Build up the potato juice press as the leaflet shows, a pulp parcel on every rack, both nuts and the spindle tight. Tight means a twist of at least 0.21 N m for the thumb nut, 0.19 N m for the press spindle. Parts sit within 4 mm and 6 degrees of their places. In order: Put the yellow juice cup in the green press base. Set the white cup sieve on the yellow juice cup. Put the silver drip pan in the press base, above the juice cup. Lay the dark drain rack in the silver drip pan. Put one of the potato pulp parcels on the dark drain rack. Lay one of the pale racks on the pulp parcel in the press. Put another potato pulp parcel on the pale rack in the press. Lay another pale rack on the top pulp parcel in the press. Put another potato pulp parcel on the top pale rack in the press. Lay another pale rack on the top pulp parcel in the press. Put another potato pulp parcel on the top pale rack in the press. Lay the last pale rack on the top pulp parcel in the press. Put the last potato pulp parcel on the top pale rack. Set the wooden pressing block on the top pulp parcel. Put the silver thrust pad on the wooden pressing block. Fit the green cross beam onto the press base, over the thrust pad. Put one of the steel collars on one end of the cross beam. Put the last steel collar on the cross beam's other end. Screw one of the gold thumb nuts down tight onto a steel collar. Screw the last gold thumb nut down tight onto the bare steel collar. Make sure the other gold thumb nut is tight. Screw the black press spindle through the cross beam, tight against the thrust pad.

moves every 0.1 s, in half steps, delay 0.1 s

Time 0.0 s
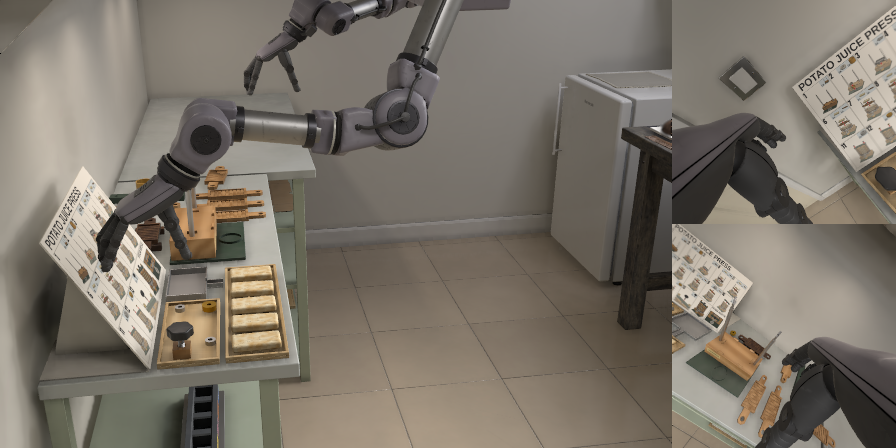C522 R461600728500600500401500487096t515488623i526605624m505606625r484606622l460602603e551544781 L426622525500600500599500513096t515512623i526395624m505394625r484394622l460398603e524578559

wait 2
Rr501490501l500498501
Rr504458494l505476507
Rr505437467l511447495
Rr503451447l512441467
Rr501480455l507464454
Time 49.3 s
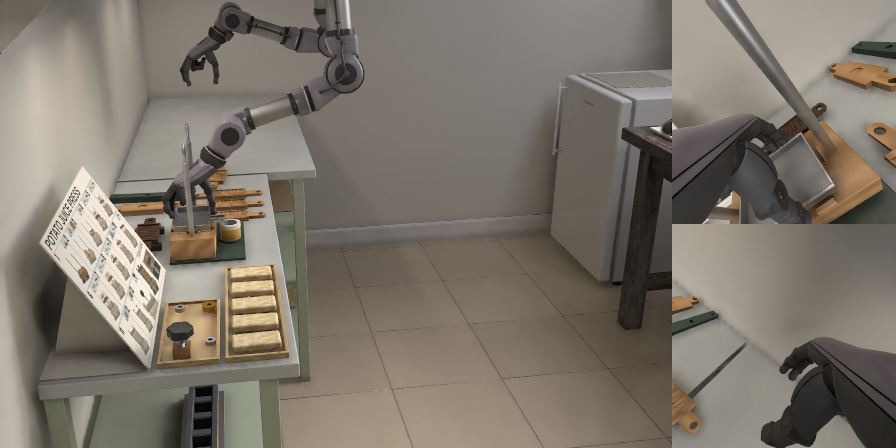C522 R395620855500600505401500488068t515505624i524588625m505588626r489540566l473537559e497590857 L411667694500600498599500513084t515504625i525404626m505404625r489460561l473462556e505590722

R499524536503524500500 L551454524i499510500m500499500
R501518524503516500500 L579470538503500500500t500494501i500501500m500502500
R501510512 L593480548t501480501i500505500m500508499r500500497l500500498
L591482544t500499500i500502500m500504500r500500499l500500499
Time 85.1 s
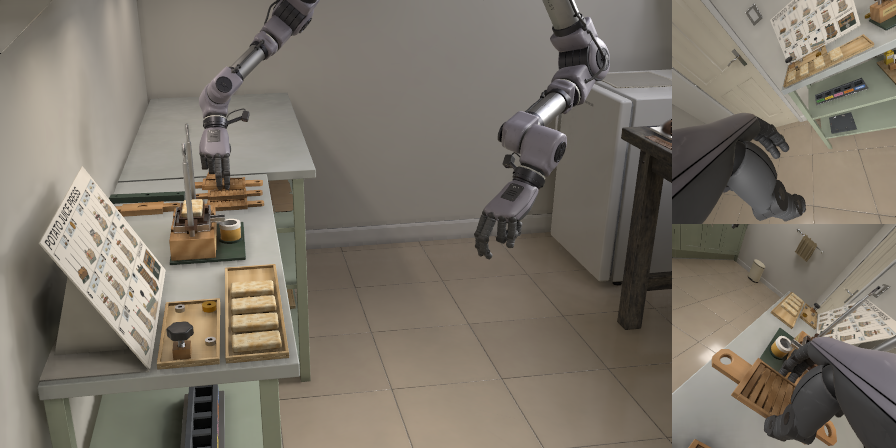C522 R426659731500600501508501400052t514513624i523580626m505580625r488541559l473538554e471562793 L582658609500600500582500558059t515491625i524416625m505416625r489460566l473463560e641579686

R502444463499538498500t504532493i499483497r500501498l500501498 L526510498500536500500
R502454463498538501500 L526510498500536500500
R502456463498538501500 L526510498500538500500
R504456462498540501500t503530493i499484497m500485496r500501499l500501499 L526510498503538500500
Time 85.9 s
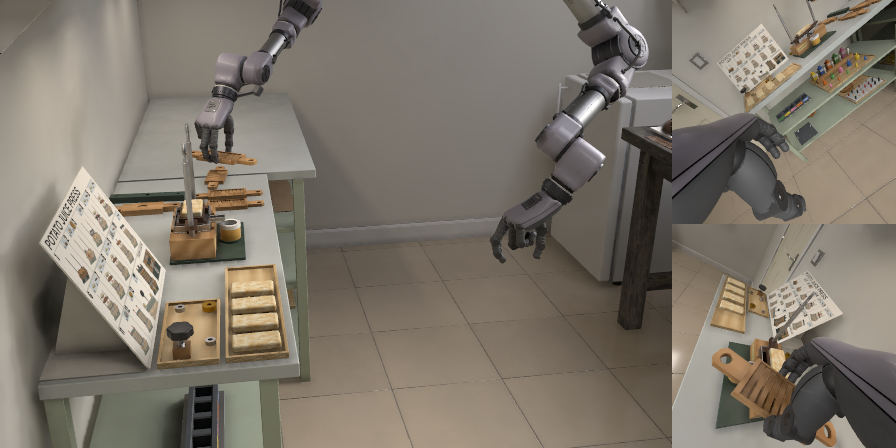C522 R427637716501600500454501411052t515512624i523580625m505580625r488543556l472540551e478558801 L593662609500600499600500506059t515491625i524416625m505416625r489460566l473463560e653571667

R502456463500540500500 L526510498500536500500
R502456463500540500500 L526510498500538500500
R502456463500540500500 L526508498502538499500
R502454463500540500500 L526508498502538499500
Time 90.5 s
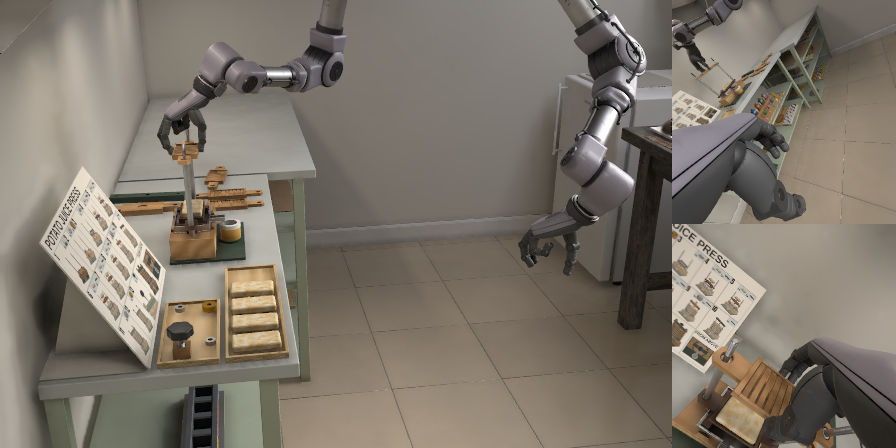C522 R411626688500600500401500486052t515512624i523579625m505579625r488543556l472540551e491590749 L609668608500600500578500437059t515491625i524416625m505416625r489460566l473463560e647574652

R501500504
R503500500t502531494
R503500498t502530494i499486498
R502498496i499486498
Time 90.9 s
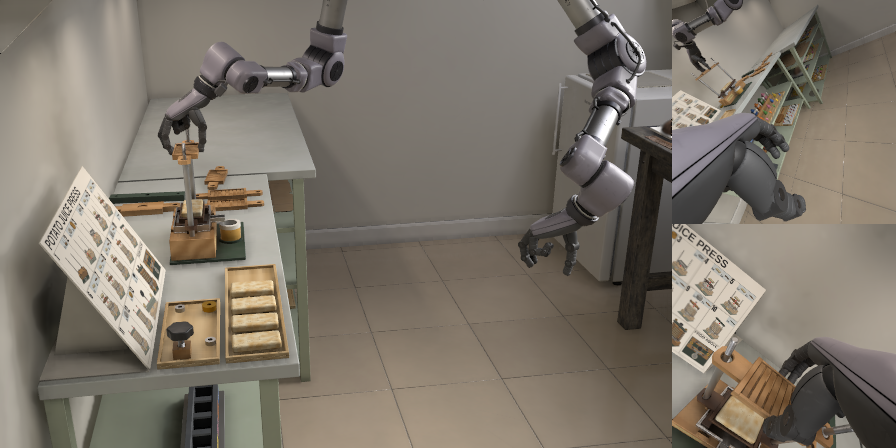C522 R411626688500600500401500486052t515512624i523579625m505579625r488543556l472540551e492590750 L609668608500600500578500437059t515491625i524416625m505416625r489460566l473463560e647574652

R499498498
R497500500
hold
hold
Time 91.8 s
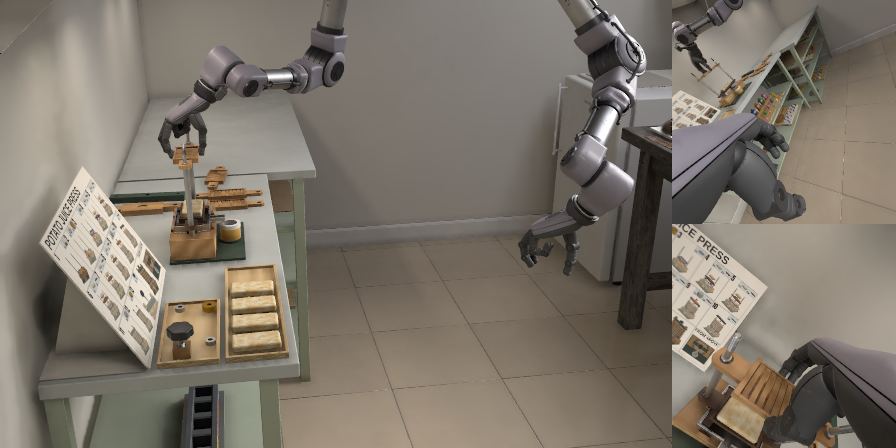C522 R411629688500600501401500486052t515512624i523579625m505579625r488543556l472540551e492590749 L609668608500600500578500437059t515491625i524416625m505416625r489460566l473463560e647574652

R499562498
R498562501
R498562501
R500562500
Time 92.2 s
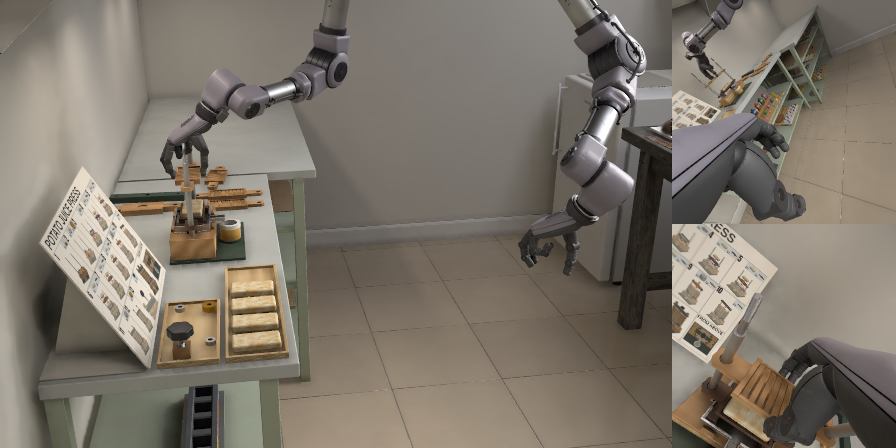C522 R411642688500600501401500486052t515512624i523579625m505579625r488543556l472540551e494591748 L609668608500600500578500437059t515491625i524416625m505416625r489460566l473463560e647574652

R499562498
R500554500
R500540500
R500524500
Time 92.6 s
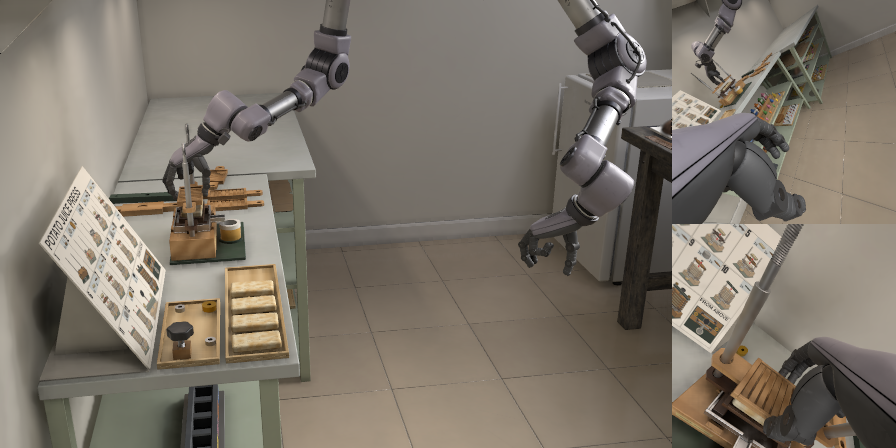C522 R411655688500600501401500486052t515512624i523579625m505579625r488543556l472540551e495591745 L609668608500600500578500437059t515491625i524416625m505416625r489460566l473463560e647574652

R499512498
hold
hold
hold
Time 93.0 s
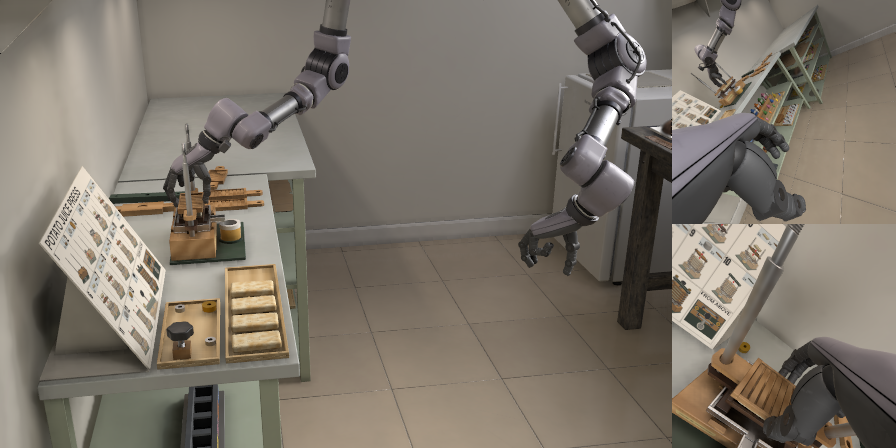C522 R411658688500600500401500486053t515511624i523579625m505579625r488543556l472540551e495591744 L609668608500600500578500437059t515491625i524416625m505416625r489460566l473463560e647574652

Rt501515498i500493499m500493498
Rt500501500i500500501m500499500
Rt500499500i500501500m500501500
hold
Rt500501500i500501500m500501500
Rt501500500i500501500m500501500
Rt500496500i500505500m500505500r500500501
Rt500497500r500498505l500499504
Rt500499500i500503500m500503500r500497506l501497505
Rt500502500r500498506l501498506
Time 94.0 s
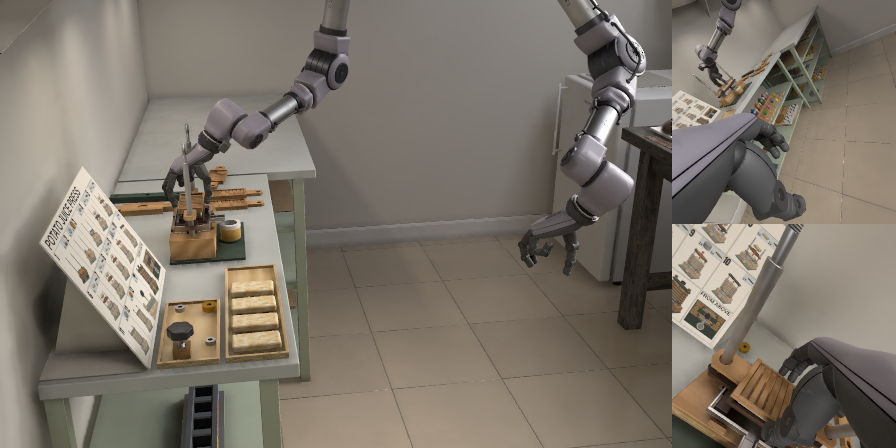C522 R411658688500600500401500486063t515506624i524584625m505584625r488542557l472540552e495591744 L609668608500600500578500437059t515491625i524416625m505416625r489460566l473463560e647574652

R505486504t500499500i500502500m500503500r500500505l500499505
R512462509t500499500r500500504
R531458524t500499500m500502500
R557476542
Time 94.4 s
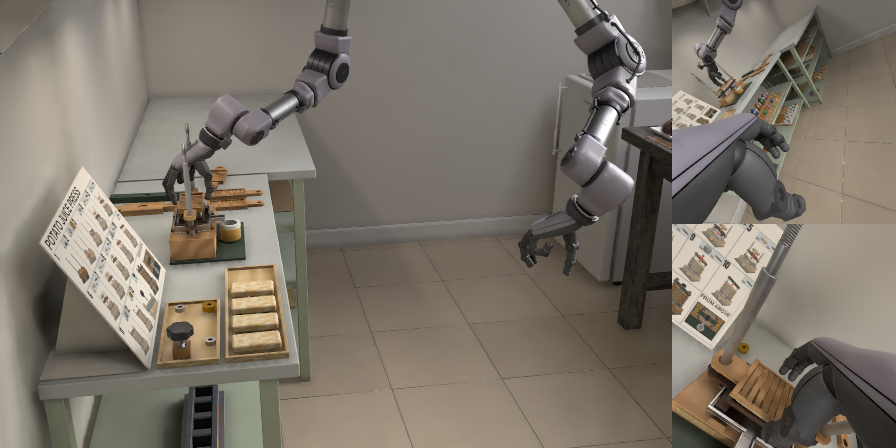C522 R412655689500600500401500486066t515506624i524586625m505587625r489540565l473538559e496591746 L609668608500600500578500437059t515491625i524416625m505416625r489460566l473463560e647574652

R580496557
R586502561499500498500
R576504568
R560506580
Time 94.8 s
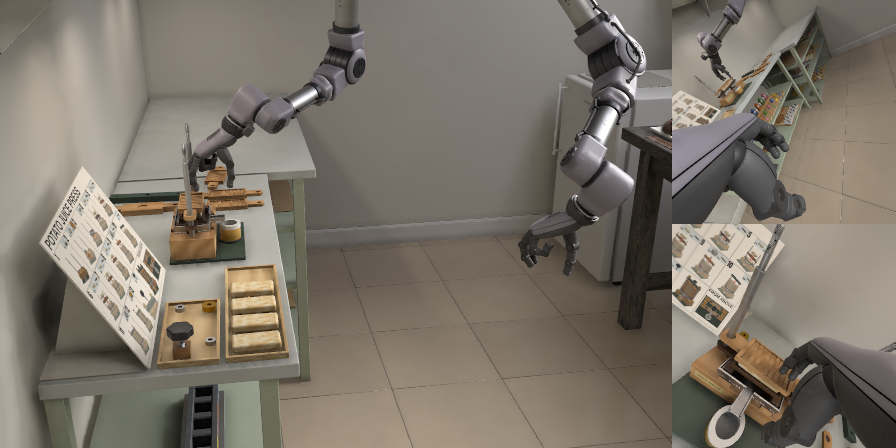C522 R426652699500600500401500486066t515506624i524587625m505587625r489540566l473538559e508590759 L609668608500600500578500437059t515491625i524416625m505416625r489460566l473463560e647574652

R527508590
R486510591
R450512583
R431512572
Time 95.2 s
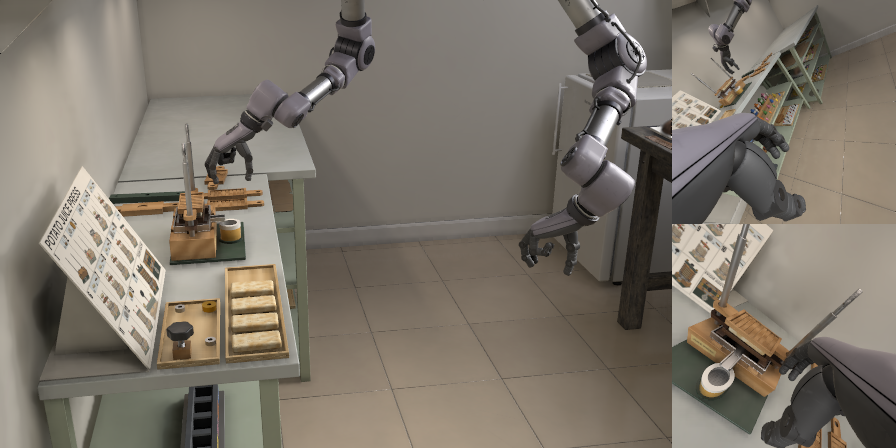C522 R432653717500600500401500486066t515506624i524587625m505587625r489540566l473538559e511584777 L609668608500600500578500437059t515491625i524416625m505416625r489460566l473463560e647574652

R435510556
R450506543
R469504528
R485502514
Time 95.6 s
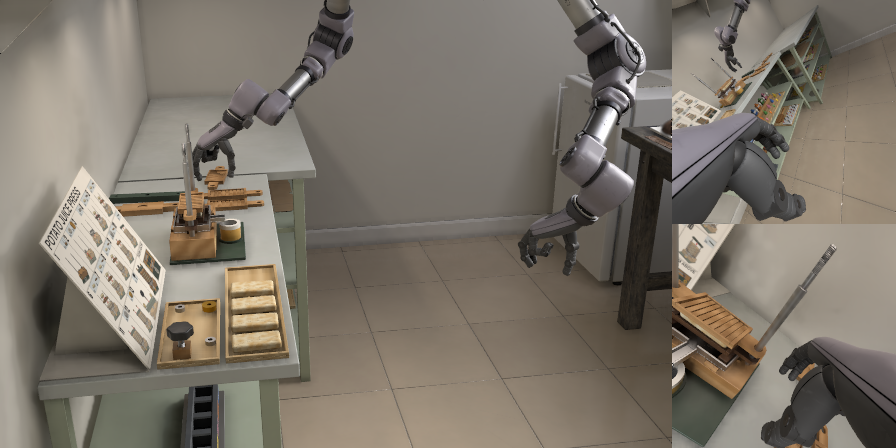C522 R419655729501600500401500486066t515506624i524587625m505587625r489540566l473538559e498578786 L608668608500600500578500437059t515491625i524416625m505416625r489460566l473463560e647574652

hold
hold
hold
B502499497
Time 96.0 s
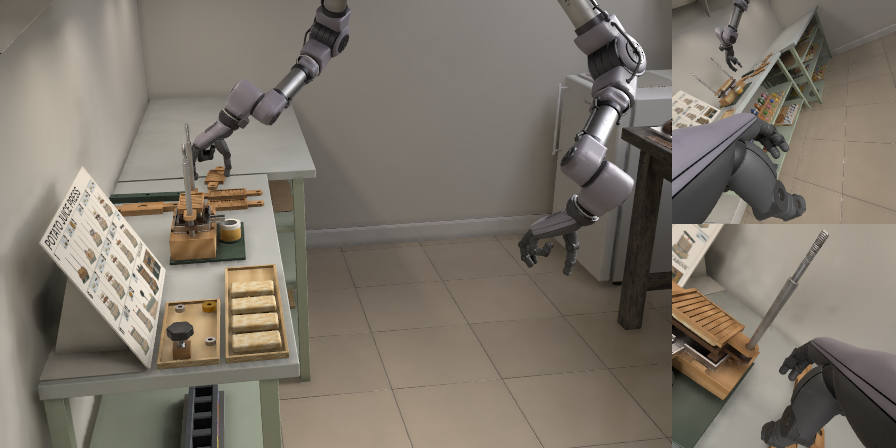C522 R417656731500600500401500486066t515506624i524587625m505587625r489540566l473538559e496577787 L609668608500600500578500437059t515491625i524416625m505416625r489460566l473463560e647574652

B505496490
B509491478
B514485466
B519479454
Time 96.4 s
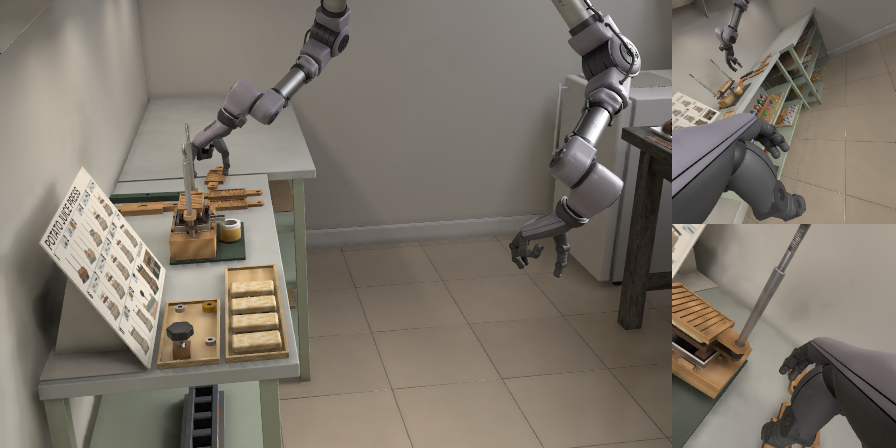C522 R415656736500600500400500490066t515506624i524587625m505587625r489540566l473538559e496577788 L601668605500600500575500434059t515491625i524416625m505416625r489460566l473463560e642574649

B524474444
B526471437
B529468430
B530465425
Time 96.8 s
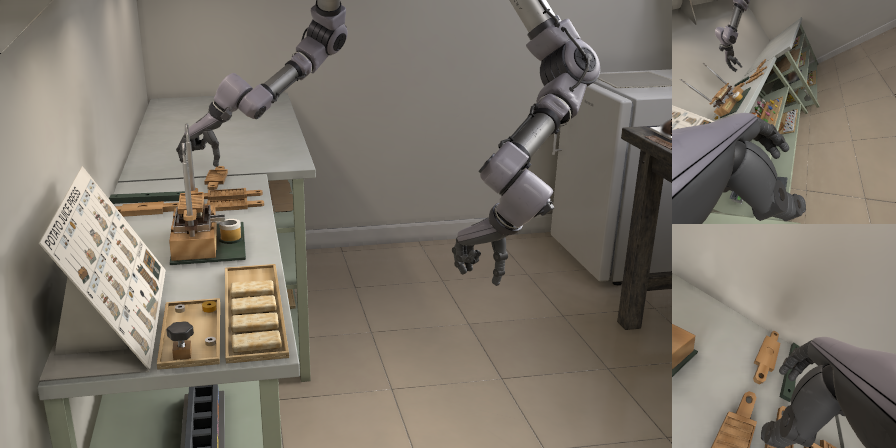C522 R406656759500600500400500507066t515506624i524587625m505587625r489540566l473538559e495577797 L567668599500600500563500422059t515491625i524416625m505416625r489460566l473463560e618574636

B532464421
B532463419
B533463419
B532463421
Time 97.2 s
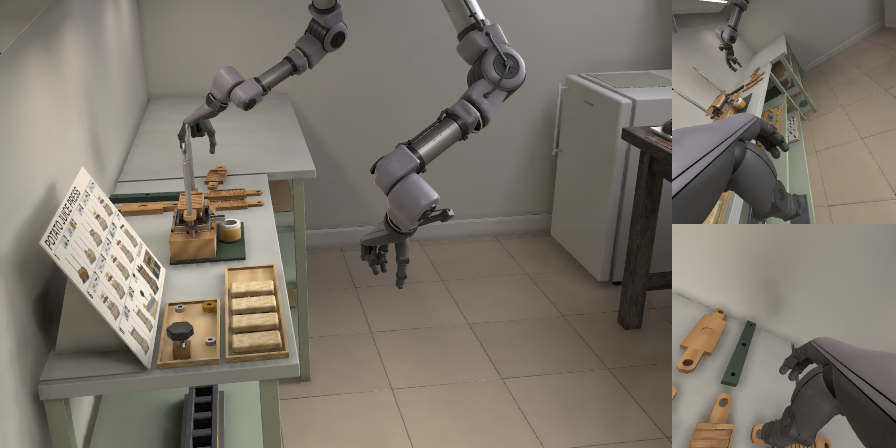C522 R400656792500600499404500530066t515506624i524587625m505587625r489540566l473538559e495577808 L520668600500600500543500410059t515491625i524416625m505416625r489460566l473463560e579574624

B530465425
B527468432
B525472439
B522476446
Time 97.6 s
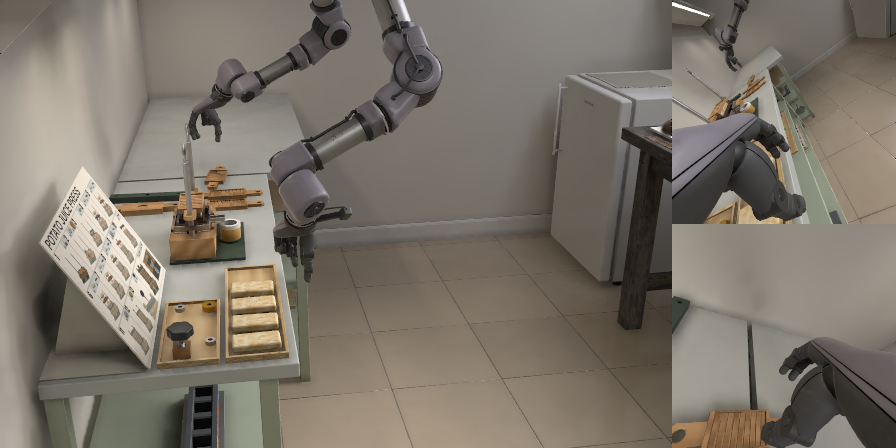C522 R401655824500600499413500549066t515506624i524587625m505587625r489540566l473538559e498577820 L478668610500600500523500403059t515491625i524416625m505416625r489460566l473463560e539574622

B518481456
B514486468
B509491480
hold
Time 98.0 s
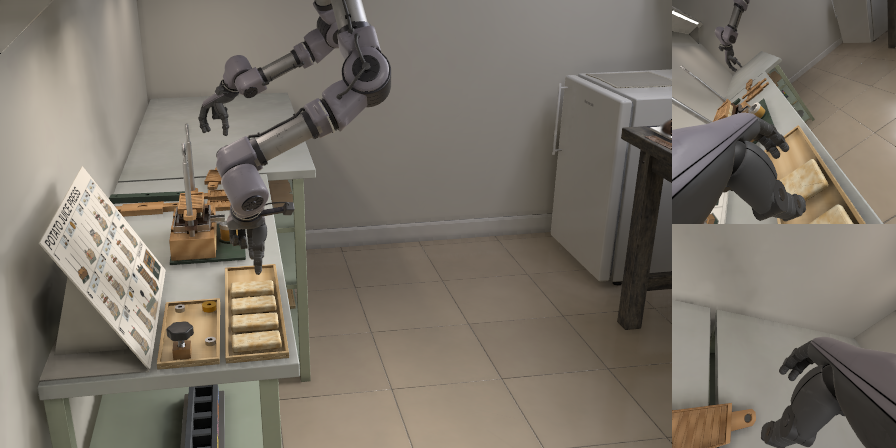C522 R405655841500600500419500559066t515506624i524587625m505587625r489540566l473538559e501577826 L456668620500600500512500401059t515491625i524416625m505416625r489460566l473463560e516574624

hold
hold
hold
hold
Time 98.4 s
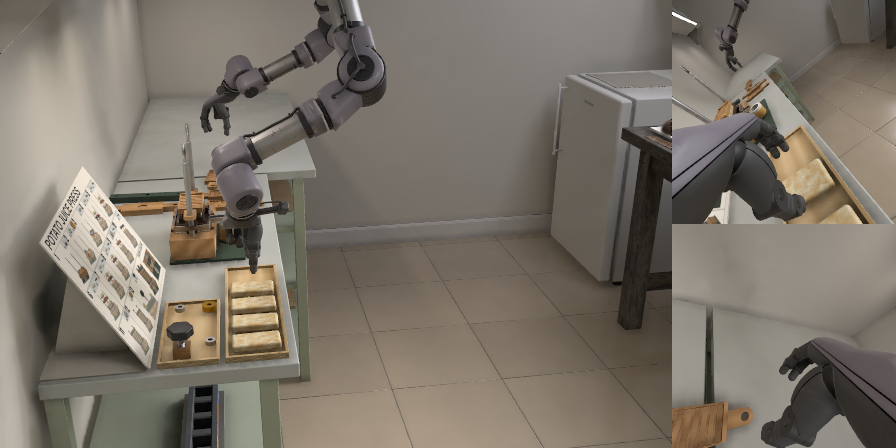C522 R405656842500600500420500560066t515506624i524587625m505587625r489540566l473538559e501577827 L455668620500600500511500401059t515491625i524416625m505416625r489460566l473463560e513574625

hold
hold
L496526501
L490550500
L490560503
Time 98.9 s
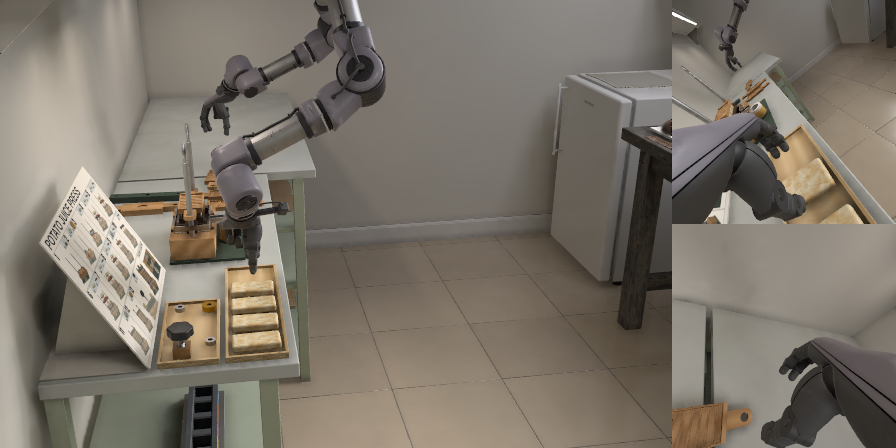C522 R405656842500600500420500560066t515506624i524587625m505587625r489540566l473538559e501577827 L455669620500600500511500401059t515491625i524416625m505416625r489460566l473463560e512575626

L494552502
L500542500
L500530500t500499500i500502500m500502500
L500518500t500495500i500505500m500505500
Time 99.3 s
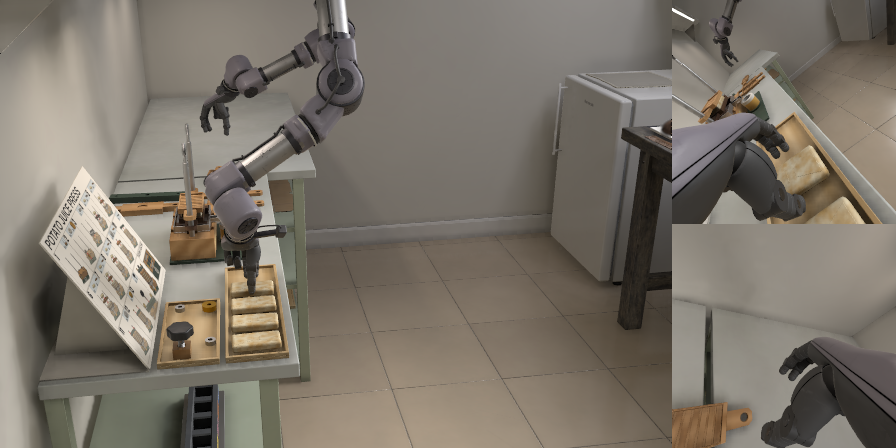C522 R405656842500600500420500560066t515506624i524587625m505587625r489540566l473538559e501577826 L454681620500600501511501401059t515491625i524416625m505416625r489460566l473463560e502580632

Lt500492500i499508500m500508500
L500502500t500490500i499510500m500510500
Lt500490500i500505500m500505500
L500500500500502500500t500500499i500501500m500501500
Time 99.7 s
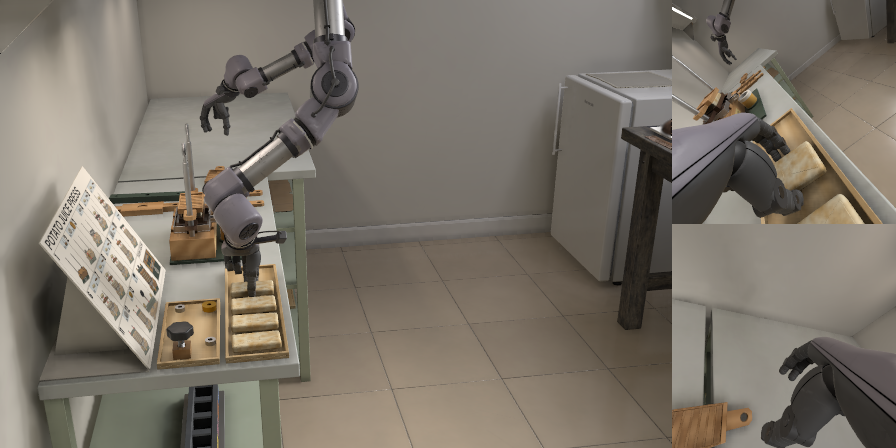C522 R405656842500600500420500560066t515506624i524587625m505587625r489540566l473538559e501577827 L454683620500600500511500401045t515484625i523424626m505424625r489460566l473463560e499581633

Lt501492498i500504499m500504498r500500498l500500498
Lt501484497i499508499m500508498r500500497l500500497
R499500498500498500500 L500496500t502478496i499510498m500510497r500500497
R500502493500490500500 L500470500i499510498r500500497l500500497
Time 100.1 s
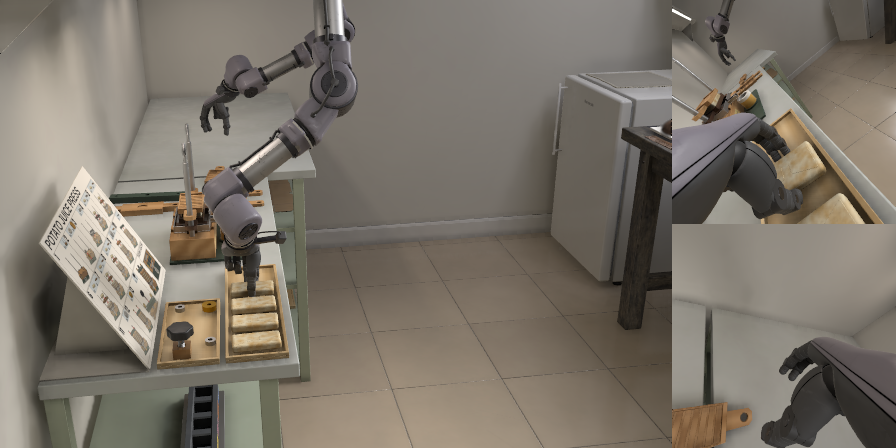C522 R405656842500600500420500560066t515506624i524587625m505587625r489540566l473538559e501577827 L454683620500600500510500401044t515483624i523425625m505425625r489460565l473462558e499581633

R500504483500482500500 L500438500500498500500t502478496i499512498m500512497r500500497
R501506474500472500500 L497418502499488498500r500500497l500500498
R499506468500464500500 L489414508500476500500r500500497l500500498
R497504470500460500500 L484426515501468502500
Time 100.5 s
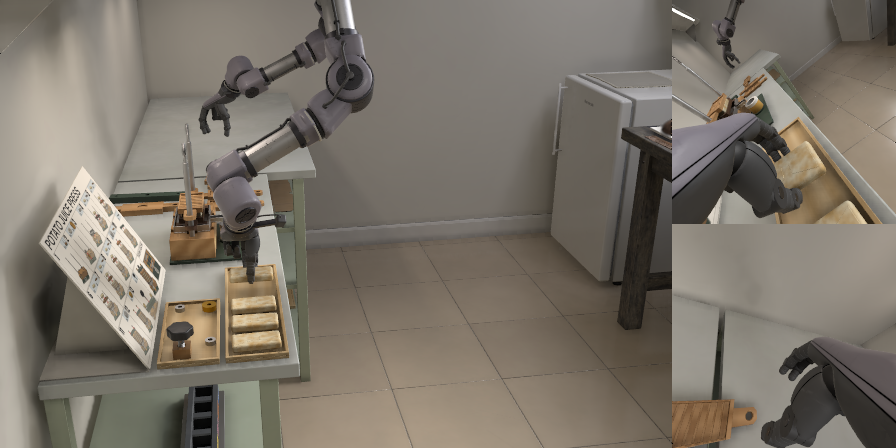C522 R405656839500600500413500549066t515506624i524587625m505587625r489540566l473538559e502577826 L453672620500600499513499401042t515483624i523425625m505425625r489460561l473462555e509577628

R497506470500462500500 L485444516503464500500t502477495m500511497r500499497l500499498
R496506468500462500500 L482452519503462500500
R498506467498460501500 L480456517500462500500
R498504467498460501500 L482456516500464500500r500499499l500499498
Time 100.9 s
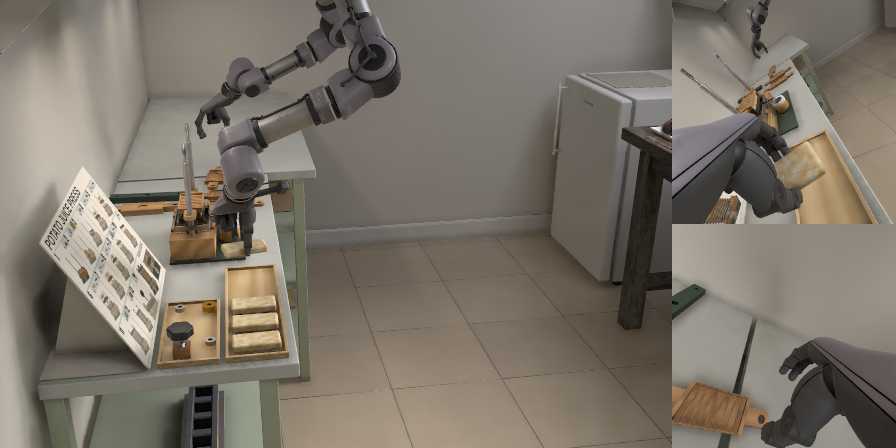C522 R405658832500600500403500523066t515506624i524587625m505587625r489540566l473538559e503577826 L450659624500600500537500407042t515483624i523426625m505425625r488459557l473462553e520567620

R497504470500460500500 L484458515501464502500
R496506468500462500500 L484458515501464502500
R496506468500462500500 L484458515500464500500
R498506467499460498500 L483456518500464500500
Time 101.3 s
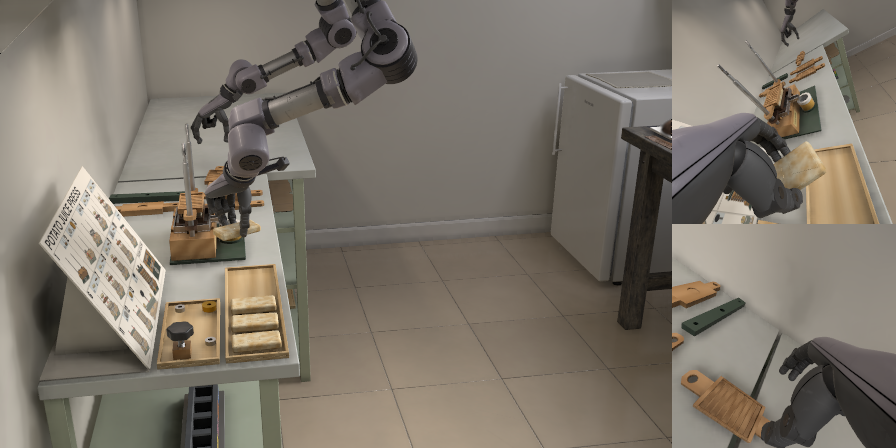C522 R404659825500600500400500495066t515506624i524587625m505587625r489540566l473538559e502577826 L446650627500600500560500420042t515483624i523426625m505425625r488458556l472461551e527560616

R498504467499460498500 L482458516501464502500
R499506468500462500500 L482460516501464502500
R497506470500462500500 L485462514500468500500
R497506470499462498500 L488472511500476500500
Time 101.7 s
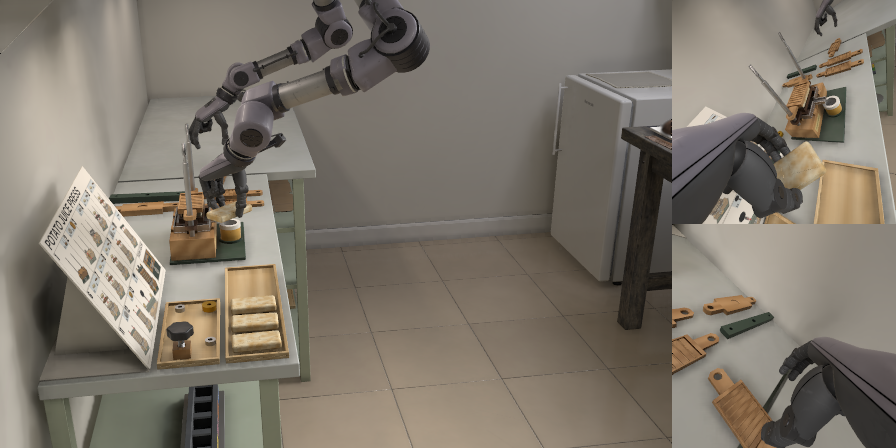C522 R404660818500600500406500467066t515506624i524587625m505587625r489540566l473538559e499577827 L442641630500600500579500439042t515483624i523426625m505425625r488458556l472461551e531555614

R497504470499460498500 L492480509500484500500
R498506467500460500500
R498506467500460500500
R498506467497462500500
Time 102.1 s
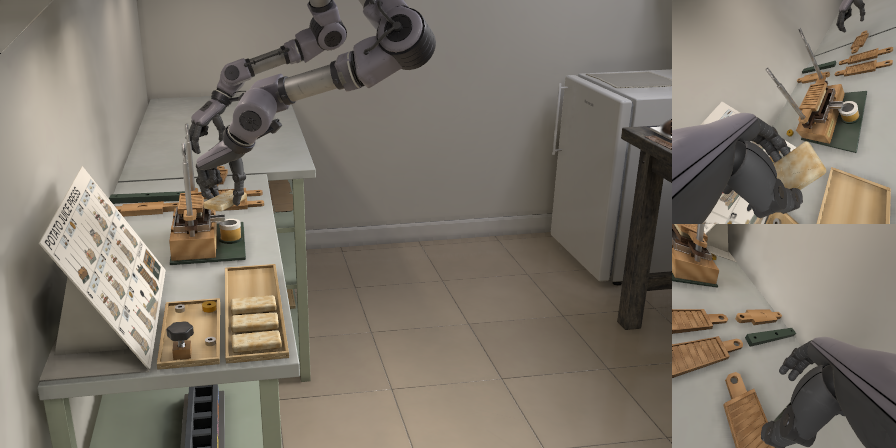C522 R403661812500600501419500442066t515506624i524587625m505587625r489540566l473538559e495579827 L441637632501600500586500449042t515483624i523426625m505425625r488458556l472461551e534554616

R497506470499462498500
R498506467500460500500
R498506467500460500500
R497506470499462498500
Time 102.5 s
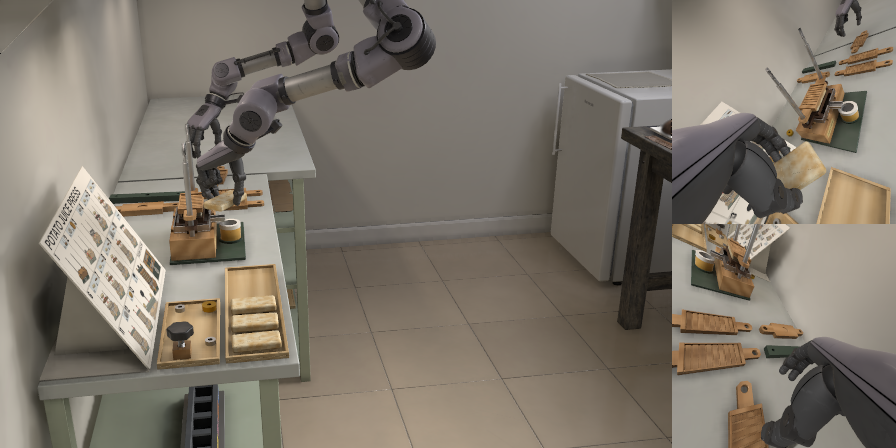C522 R403663805500600500439500421066t515506624i524587625m505587625r489540566l473538559e489581824 L441637632500600500586500449042t515483624i523426625m505425625r488458556l472461551e534554616

R497506470499462498500
R498504467500462500500
R498506467500462500500
R498506467500460500500
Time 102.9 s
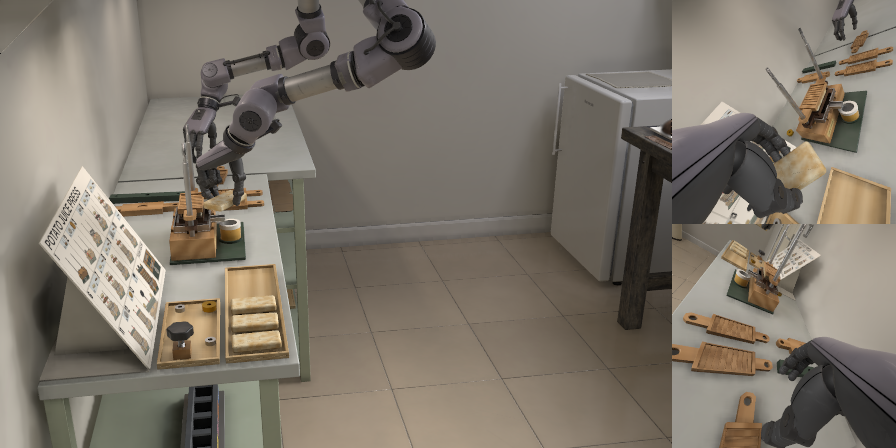C522 R402664798500600500463500407066t515506624i524587625m505587625r489540566l473538559e483584820 L441637632500600500586500449042t515483624i523426625m505425625r488458556l472461551e534554616

R496506468500462500500
R498504471499466498500
R498504474499470498500
R497502482502478499500
